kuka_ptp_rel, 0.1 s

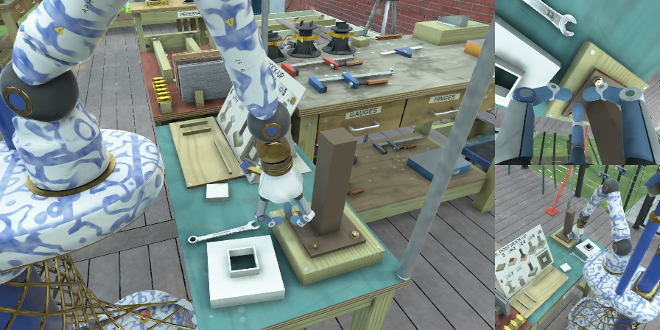R joints 29 40 9 122 -10 9 -14, 462 -137 837, 19 0 -98, 98 3 19, 20, tips 0 -18 133, 16 9 133, -15 9 133. Torso joints 580. Base. Camera 223 -611 1349, 25 78 -57, 95 -31 -2

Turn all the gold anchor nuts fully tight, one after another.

PTP_REL {A1 -2.47, A2 1.41, A3 -1.18, A4 -2.02, A5 2.17, A6 0.14, A7 3.30}
GRIP(19.8)
